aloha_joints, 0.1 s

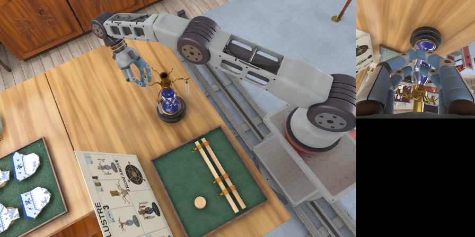R joints 55 74 33 13 108 96, 648 -502 161, -15 59 -79, -89 -43 -16, 0, tips 18 -6 146, 18 7 146, -18 15 147, -18 -14 147. Torso joints 494. Base. Camera 755 136 1037, -15 -42 -89, -87 48 -8
[0.968, 1.292, 0.575, 0.230, 1.892, 1.668, 0.00, 0.018, -0.006, 0.146, 0.018, 0.007, 0.146, -0.018, 0.015, 0.147, -0.018, -0.014, 0.147, 0.494, 0.000, 0.000, 0.000]

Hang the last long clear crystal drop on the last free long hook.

[1.026, 1.264, 0.598, 0.225, 1.879, 1.857, 0.00, 0.018, -0.003, 0.146, 0.018, 0.002, 0.144, -0.018, 0.008, 0.145, -0.018, -0.007, 0.145, 0.494, 0.000, 0.000, 0.000]
